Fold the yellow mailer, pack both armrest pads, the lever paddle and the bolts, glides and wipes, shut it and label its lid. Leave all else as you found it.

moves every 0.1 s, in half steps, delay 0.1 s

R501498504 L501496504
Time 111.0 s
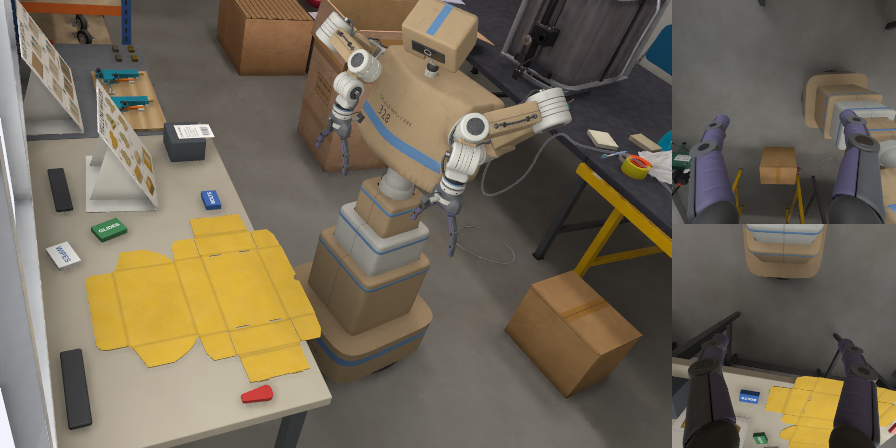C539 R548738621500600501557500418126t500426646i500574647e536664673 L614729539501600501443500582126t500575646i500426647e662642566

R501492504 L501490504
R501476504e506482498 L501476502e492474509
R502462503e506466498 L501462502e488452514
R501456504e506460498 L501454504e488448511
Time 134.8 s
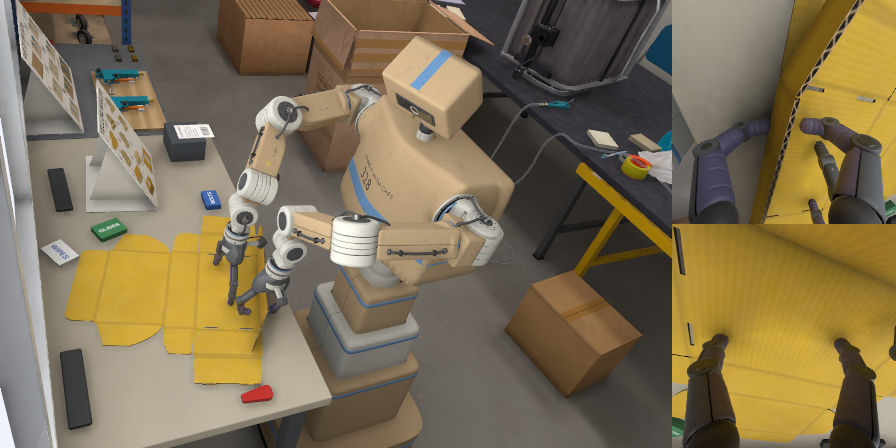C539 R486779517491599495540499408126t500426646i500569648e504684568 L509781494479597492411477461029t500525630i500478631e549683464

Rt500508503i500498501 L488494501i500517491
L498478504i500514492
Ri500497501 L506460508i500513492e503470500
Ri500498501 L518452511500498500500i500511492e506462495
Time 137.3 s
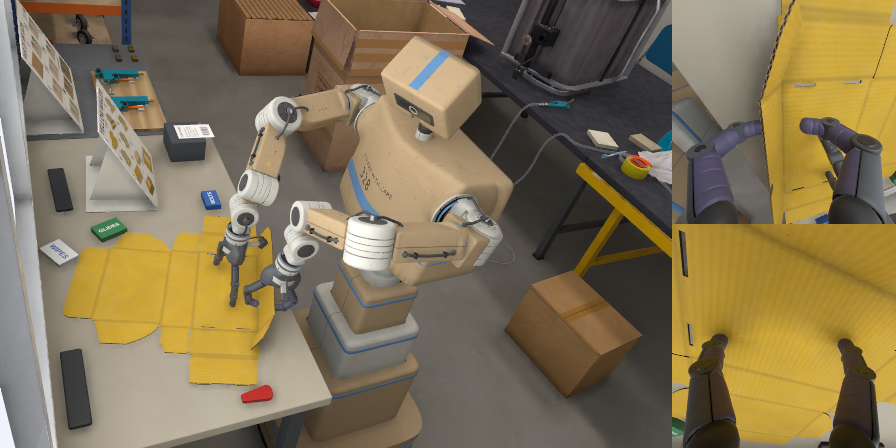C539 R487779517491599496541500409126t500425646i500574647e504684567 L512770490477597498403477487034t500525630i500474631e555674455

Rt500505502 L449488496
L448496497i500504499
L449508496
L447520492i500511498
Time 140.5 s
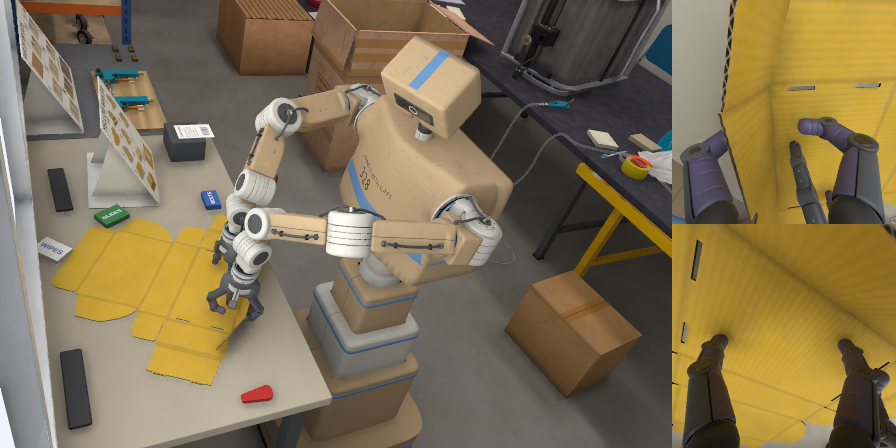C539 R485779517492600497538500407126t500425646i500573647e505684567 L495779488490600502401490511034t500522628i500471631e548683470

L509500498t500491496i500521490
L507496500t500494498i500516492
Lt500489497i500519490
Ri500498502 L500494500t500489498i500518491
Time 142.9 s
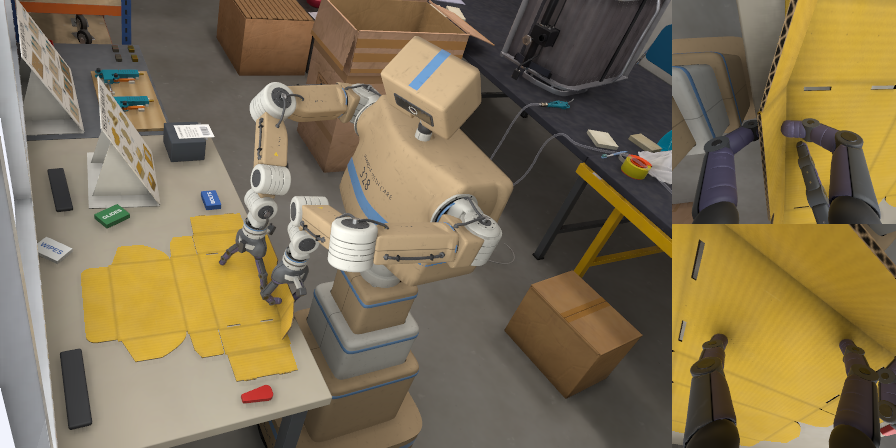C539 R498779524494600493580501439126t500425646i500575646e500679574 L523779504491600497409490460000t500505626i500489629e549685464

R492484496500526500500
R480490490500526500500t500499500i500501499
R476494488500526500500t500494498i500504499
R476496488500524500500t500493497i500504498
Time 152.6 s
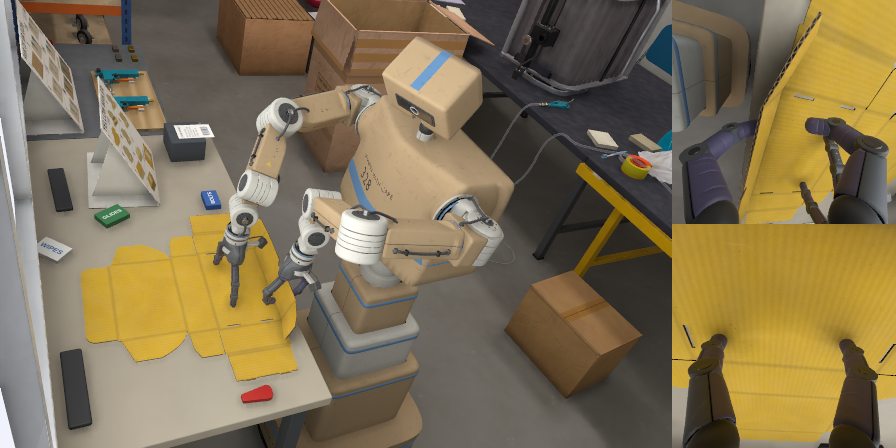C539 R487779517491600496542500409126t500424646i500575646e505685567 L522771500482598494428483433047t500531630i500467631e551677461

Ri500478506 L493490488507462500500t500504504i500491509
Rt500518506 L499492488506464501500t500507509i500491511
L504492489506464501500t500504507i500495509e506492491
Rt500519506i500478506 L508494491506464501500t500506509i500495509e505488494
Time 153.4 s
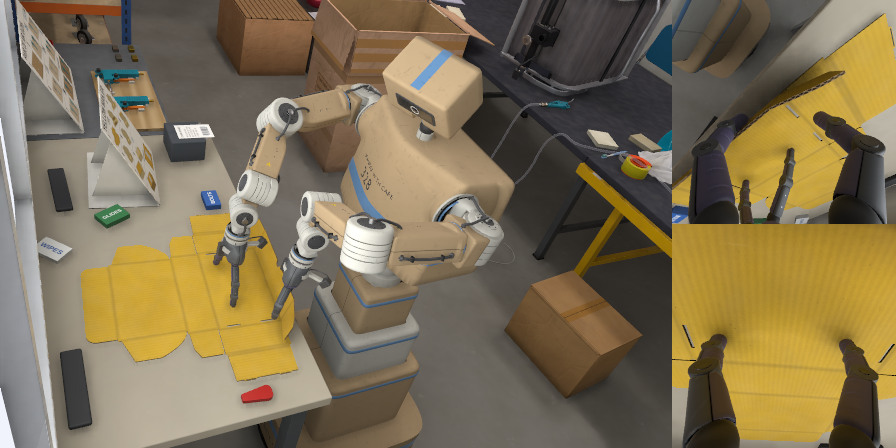C539 R487779517492600496542500409126t500424646i500575646e505685567 L524769495484599495475491404078t500543645i500448649e553677456

L514500499506464501500t500502501i500507501e503490498
L516500501507464502500i500507500
L514500499505464504500i500507499
L514502502504464502500i500506498
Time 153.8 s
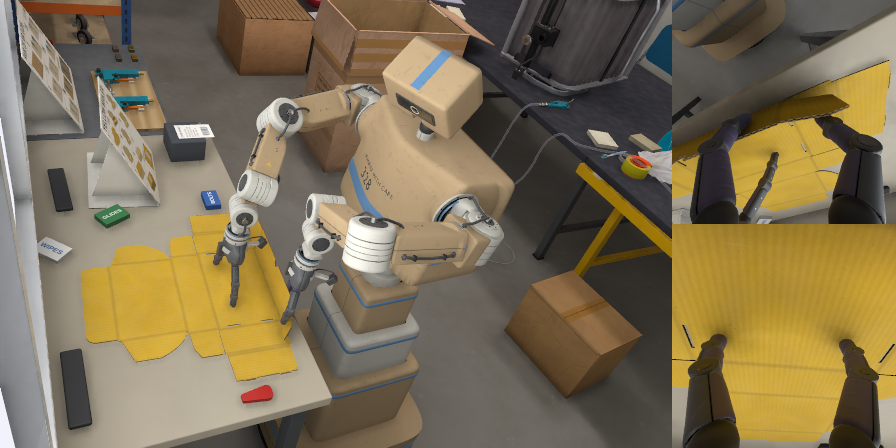C539 R487779517492600496542500409126t500424646i500575646e505685567 L527769494484599494503495400075t500545646i500453650e554675455

Rt500520506i500476507 L512502503506464501500t500496500i500496499
L512500503506462501500t500483498i500516498e501486502
L512500503506464501500t500471494i500536492e501482504
L512500506506464501500t500469491i500545487e500496503
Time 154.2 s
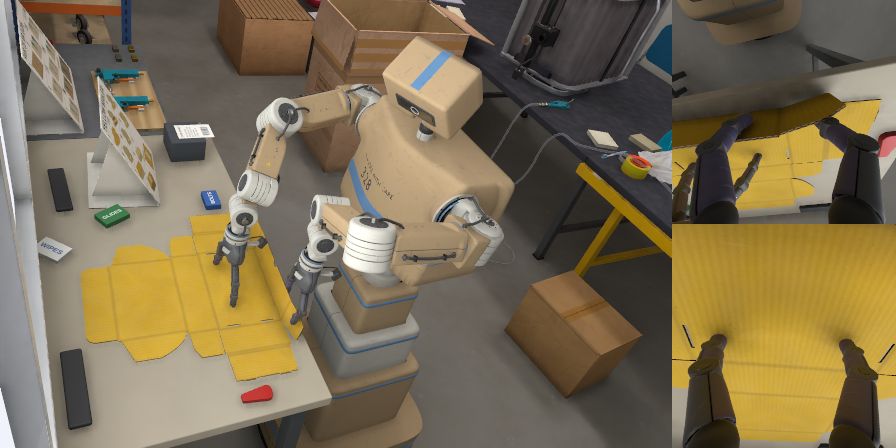C539 R487779517492600496542500409126t500424646i500575646e505685567 L529770494484599494530499405060t500535646i500459648e554675455

L513500508505462504500t500484495i500530490
L513500510505462504500t500499496i500501500
Ri500475506 L512500509506466501500t500490485i500495487
L510500507504480499500t500491486i500490488
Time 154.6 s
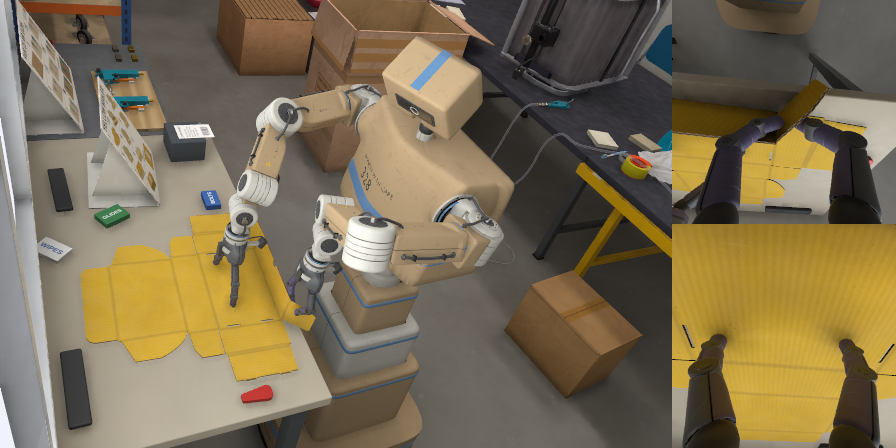C539 R487779517492600496542500409126t500424646i500575647e504685567 L532770495484598493555503417011t500518639i500490640e554675455

L504500509502496499500t500492489i500490489
L496496505499514498500t500497496i500489498
Rt500521506 L492494503496530498500t500518499i500478510
L488492501493536498500t500532512i500474519
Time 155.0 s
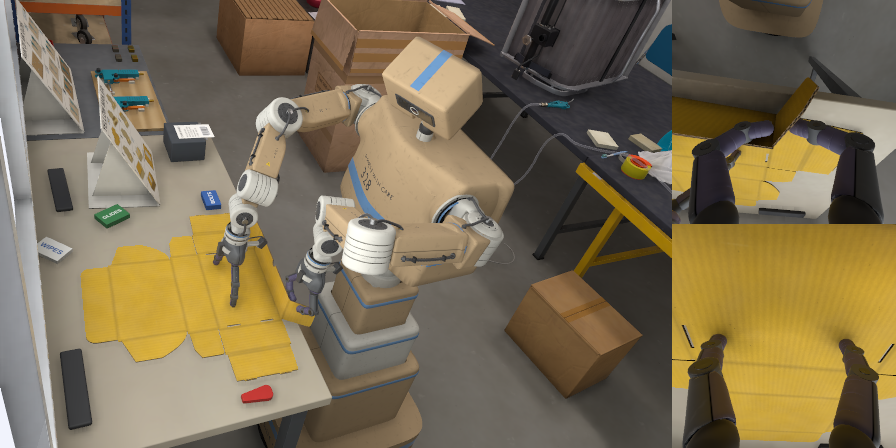C539 R487779517492600496542500409126t500424646i500574646e504685567 L532771495484599494557504418015t500513630i500481628e554676455

L488492497493536498500t500539517i500479516
L486492495495538496500t500520513
L486492498496536498500t500504505
Rt500521506 L487492500494534499500t500495501e501484504
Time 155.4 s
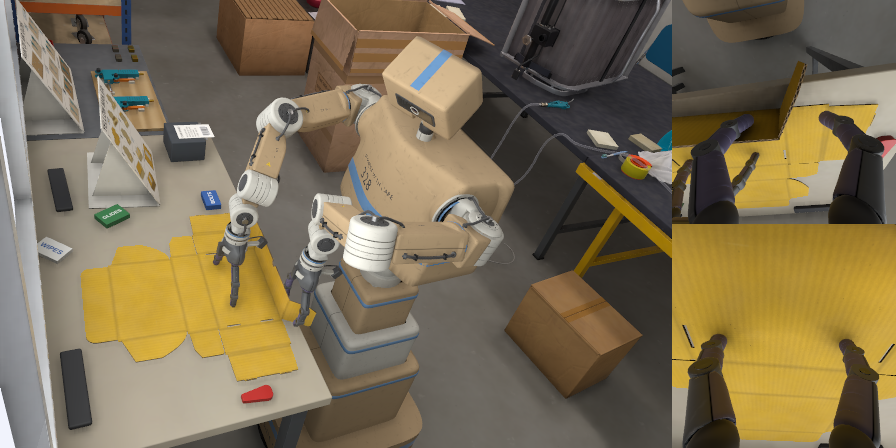C539 R487779517492600496542500409126t500424646i500575646e505685567 L529769494485599494529499404077t500549646i500456646e554675455

Ri500474506 L487490500493536498500
L486490501493534498500
Ri500474507 L488494501496528498500
L493496500499518498500
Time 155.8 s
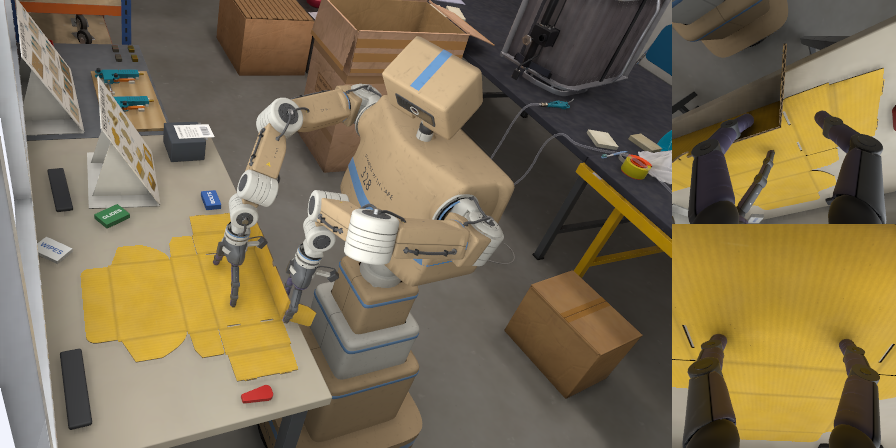C539 R487779517492600496542500409126t500424646i500575646e505685567 L527768494484599494506495400072t500545646i500456646e554672456

L496496501498510501500
Ri500473507
Rt500522506 L500498503500502500500
hold
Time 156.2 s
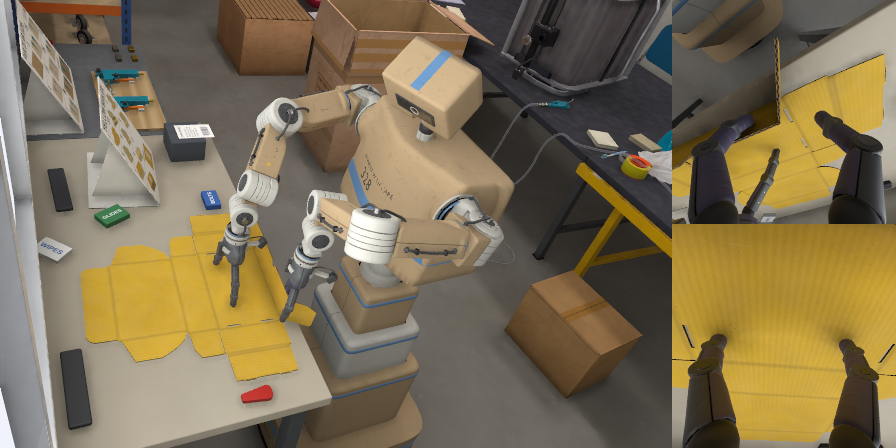C539 R487779517492600496542500409126t500424646i500575646e505685567 L526767494484599494496493400072t500544646i500456646e554671456

hold
L486492495498500501500
L476488491498500504500
Ri500472507 L469490488
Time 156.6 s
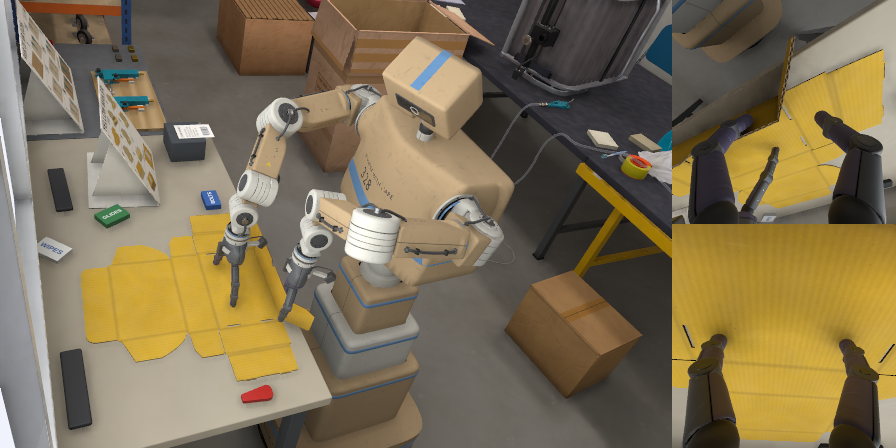C539 R487779517491600496542500409126t500424646i500575646e505685567 L524767493484598494495493400073t500544646i500455647e555671456

L469494488498500504500
L470500490i500502500
L474502492500498503500i500503500
L484502495i500504500
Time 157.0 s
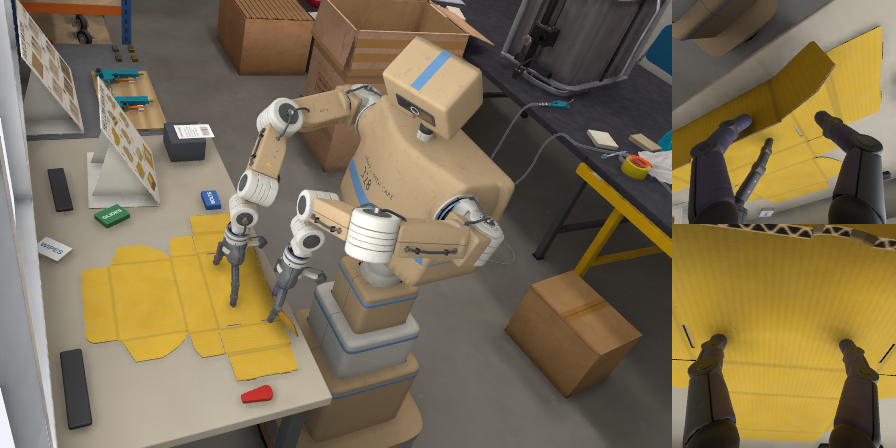C539 R487779517491600496542500409126t500424646i500575646e505685567 L518766491482598493495492400075t500544646i500453646e554671457

hold
Ri500471507 Li500505500
hold
L496500498i500506500
L485506494498498504500
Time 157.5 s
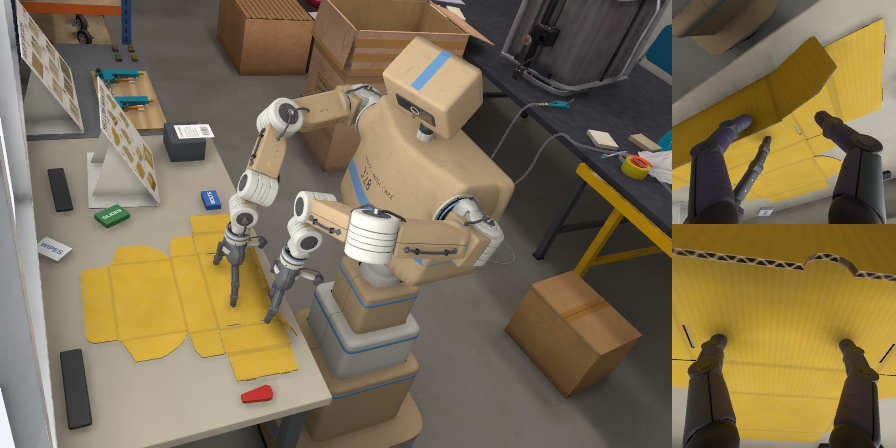C539 R487779517491600496542500409126t500424646i500575646e505685567 L517767491481598494495492400075t500544646i500453646e554672456

L472514489i500507500
L468520487
L470524487i500508500
Ri500470507 L472528489
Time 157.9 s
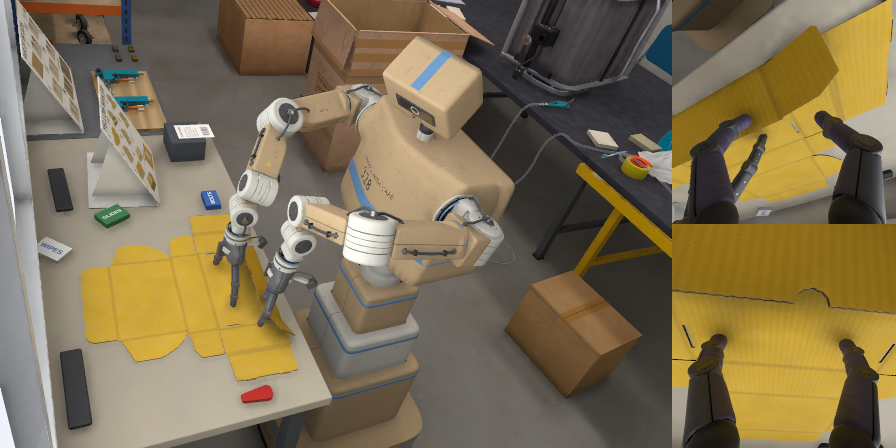C539 R487779517491600496542500409126t500424646i500575646e505685567 L513769489480598493495492400074t500544646i500454646e554674457

L471532492i500510501
Rt500522506 L470538490i500510503
R504532505 L472542489i500511505
R493502500500500500500i500470507 L493502500500500500500
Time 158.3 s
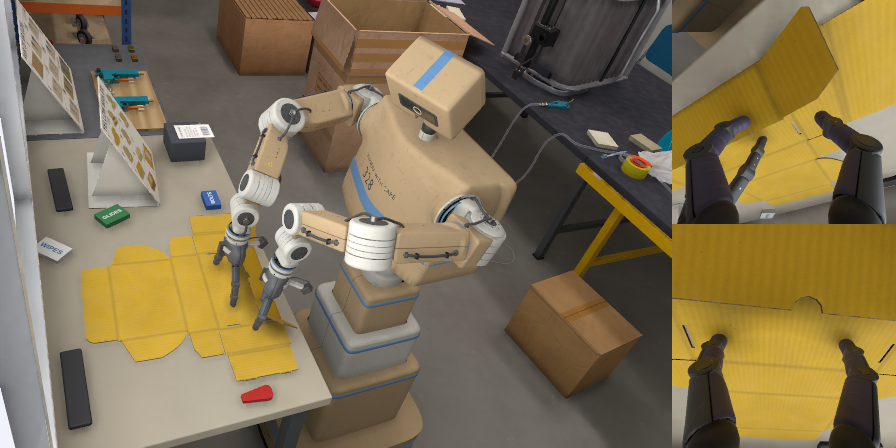C539 R487779517490599496542500409126t500424646i500574646e505685567 L511772489481598498491496401075t500544646i500453642e554677456

Li500511507
Rt500516504i500476505 Li500510504
R501512504t500509502i500484503 Li500509503
Rt500507502i500487503 L499510498493494500500
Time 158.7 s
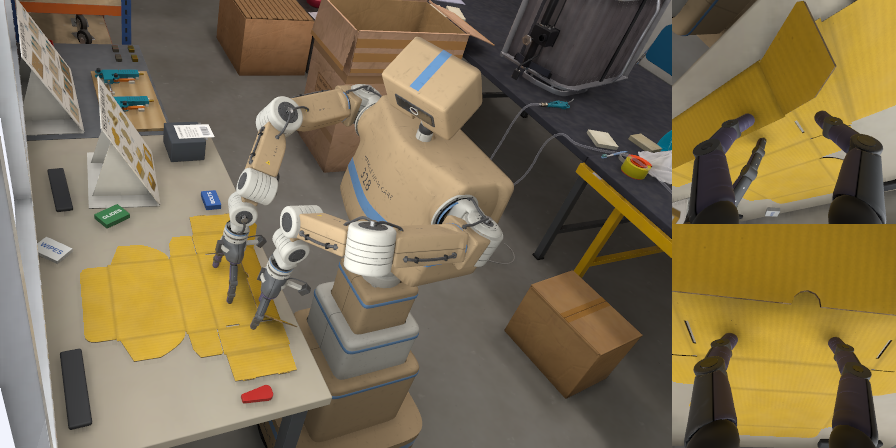C539 R486778517491599496542500409110t500435650i500562650e504684568 L510771489481598501488499401071t500544646i500457647e555676454

R501514504t500504501i500489503 L498510497493494500500i500507502
R501522504t500502500i500492502 L495508494486488501500i500506501
R501530504t500499499i500495501 L493508490480482503500
R502532506t500497499i500498501 L483516488482484503500i500507500
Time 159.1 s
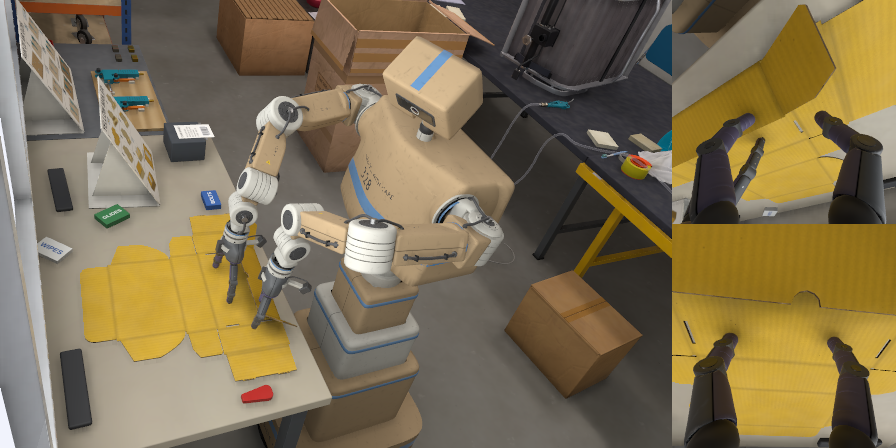C539 R486778516491599495542499409109t500435650i500561651e504684568 L510770489481598498491497400072t500545646i500456648e554676455

Rt500495499i500501500 L474524485
R502532506t500494498i500503499 L471530484
Rt500494498i500506498 L475532486i500511501
Ri500509497 L484524492i500513501
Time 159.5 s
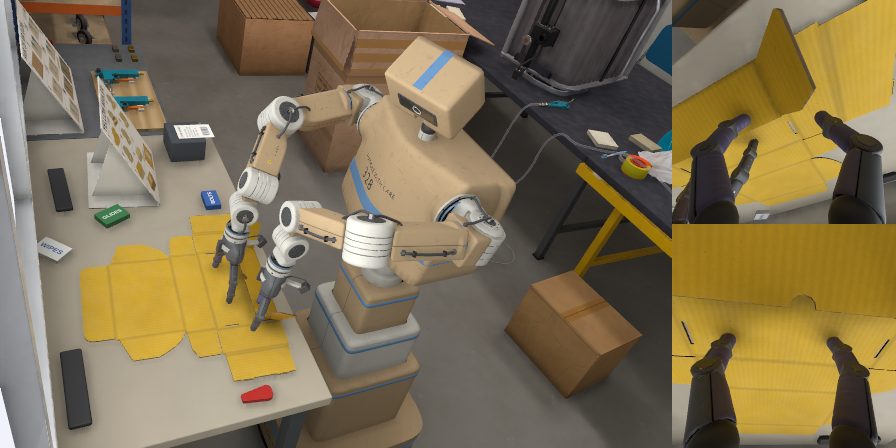C539 R486778516490599494542499409111t500433649i500561651e504684568 L509772487481598493495492400076t500545646i500452647e553677458

Rt500496499i500510497
Ri500512497 Li500513502
Rt500498500i500512497
Ri500509497 Li500514502
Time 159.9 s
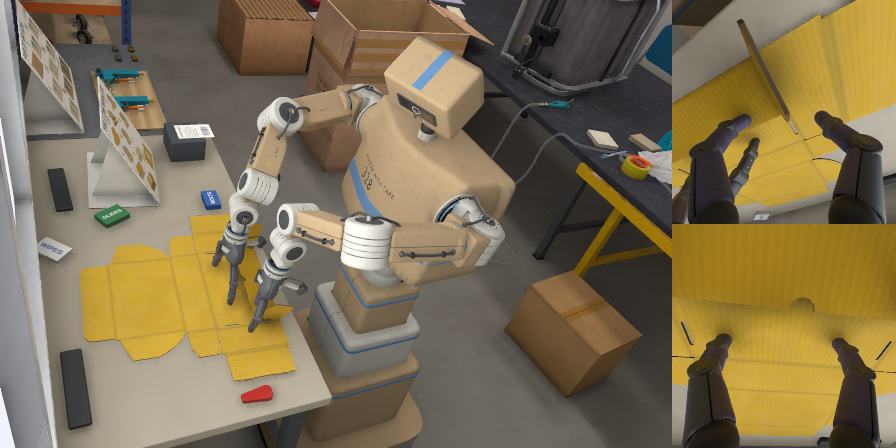C539 R486778516490599494542499409121t500429647i500567649e504685567 L508773487481598494494493400075t500544646i500453646e553678457

hold
R500524507 Li500515502
Li500516502
L488516491488494501500t500498497i500513499
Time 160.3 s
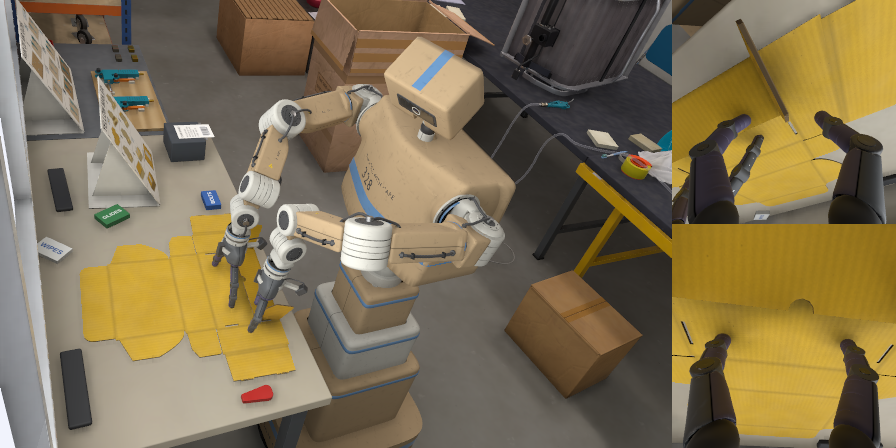C539 R486779516489599496542502409126t500428647i500576646e506685566 L508773487481598495494493400075t500544646i500453646e553678457

R500528507i500501500 L490510497486506501500t500493500i500514501
R499532506t500499499 L495500504484518499500t500483497i500527497
Rt500498499i500500501 L507492510485526496500t500476494i500540493
Ri500499501 L517488512485532496500t500476491i500543488
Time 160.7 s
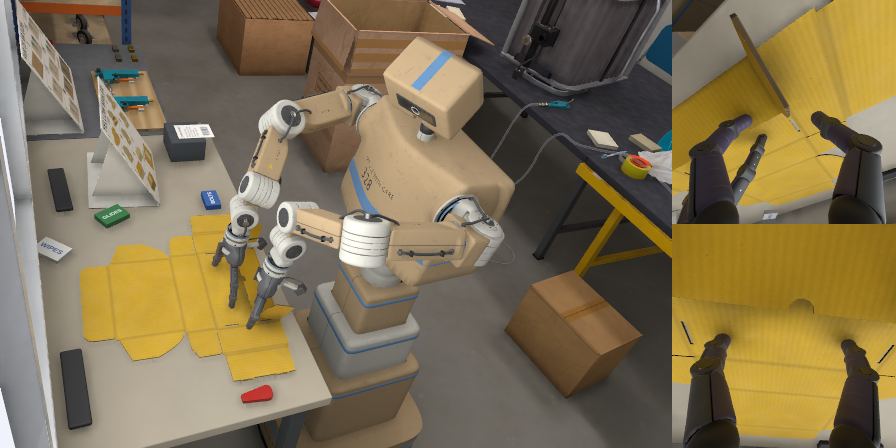C539 R486779516489599497542502409126t500428647i500577646e506685566 L508772488480598493486490402063t500537645i500457646e552677459

Ri500497501 L522488519489534496500t500485492i500527490
R502530506498500497500i500496502 L527490522492534493500t500517501i500480499e498478517
Rt500502501i500495502 L531496524494536489500t500518499i500472493
Ri500495502 L532504526496536488500t500507494i500472491
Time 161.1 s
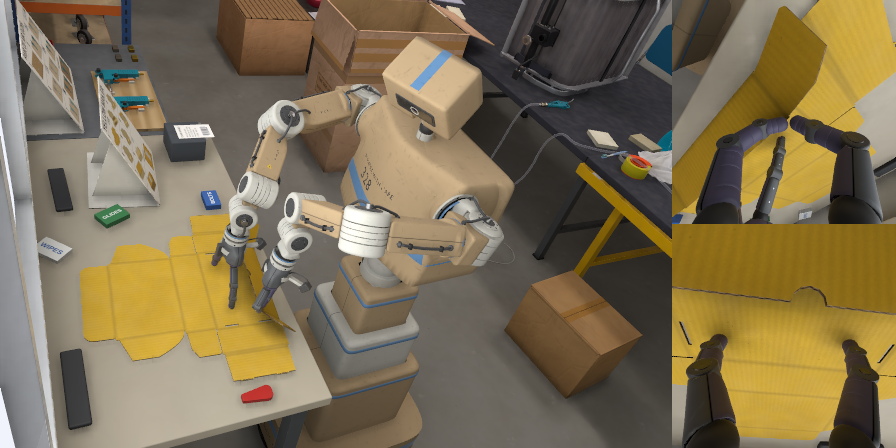C539 R486779516490599497542501409126t500425645i500578645e506685566 L512770491481598491461484409007t500518637i500494635e552672462

Ri500494502 L528508524497534490500t500500492i500482487
Ri500493502 L524506522497536492500t500504496i500494495
Rt500504502 L520502520495536494500t500504497i500498502
Ri500492503 L517500520495534496500t500497498i500503505
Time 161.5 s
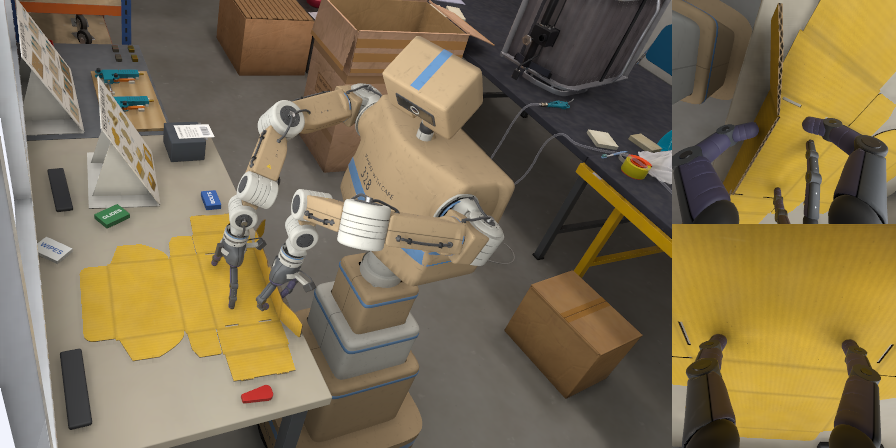C539 R486779516490599496542501409126t500424645i500578645e506685566 L518771496486599492439485422045t500528632i500466626e551671464

L513500518495534496500t500499501i500509503
Rt500505502i500491504 L509500516495534496500t500501501i500506502
Rt500506502i500490504 L506500511498522497500t500496500i500505501
Rt500506503i500489505 L501498504500508500500i500504501
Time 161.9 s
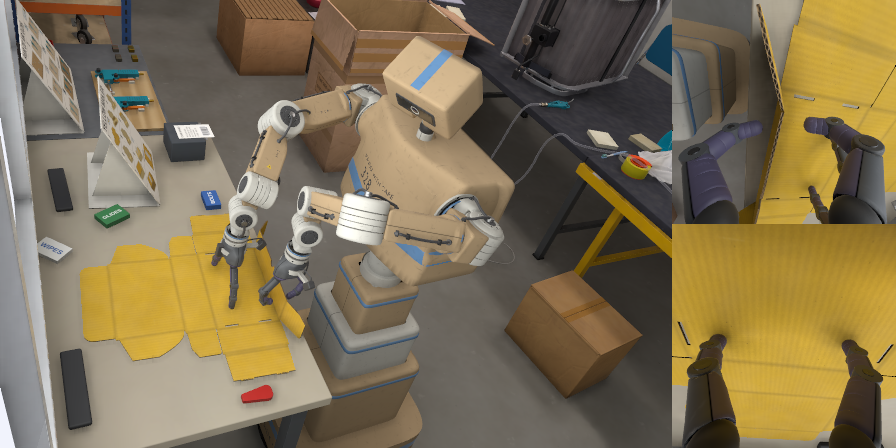C539 R486779516490599496542501409126t500424645i500577645e506685566 L522772500487599492418485445043t500530632i500471630e550670467

Rt500506503 Lt500495499i500504501
Ri500488505 Lt500494497i500510497
Rt500507503i500487505 Lt500500499i500502500
Ri500487505 Lt500497498i500508497
